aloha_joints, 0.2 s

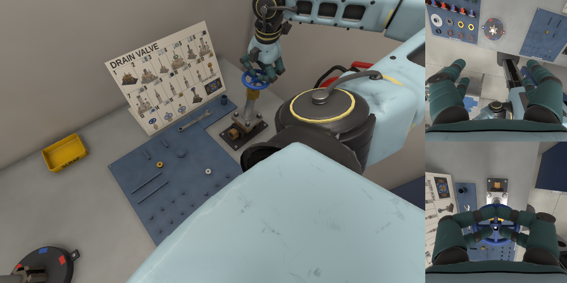R joints 64 119 -70 122 -90 82 15, 278 -530 266, -1 -16 -99, -99 17 -2, 0, tips 19 -7 109, 19 6 108, -19 12 109, -19 -13 109. L joints 157 42 -121 86 -44 112 -50, 394 239 580, 0 0 -100, 0 -100 0, 100, tips 19 58 131, 19 -58 131, -19 -58 131, -19 58 131. Torso joints 840. Base. Head -52 58. Camera 94 -56 668, 33 -42 -85, -79 -61 0
[2.745, 0.729, -2.111, 1.502, -0.772, 1.956, -0.876, 0.89, 0.019, 0.058, 0.131, 0.019, -0.058, 0.131, -0.019, -0.058, 0.131, -0.019, 0.058, 0.131, 1.123, 2.077, -1.226, 2.125, -1.575, 1.436, 0.267, 0.00, 0.019, -0.007, 0.109, 0.019, 0.006, 0.108, -0.019, 0.012, 0.109, -0.019, -0.013, 0.109, 0.840, 0.000, 0.000, 0.000, -0.910, 1.010]

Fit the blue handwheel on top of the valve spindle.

[2.745, 0.729, -2.111, 1.502, -0.772, 1.956, -0.876, 0.89, 0.019, 0.058, 0.131, 0.019, -0.058, 0.131, -0.019, -0.058, 0.131, -0.019, 0.058, 0.131, 1.116, 2.073, -1.239, 2.123, -1.584, 1.418, 0.271, 0.00, 0.019, -0.006, 0.108, 0.019, 0.005, 0.107, -0.019, 0.010, 0.107, -0.019, -0.011, 0.107, 0.840, 0.000, 0.000, 0.000, -0.910, 1.010]
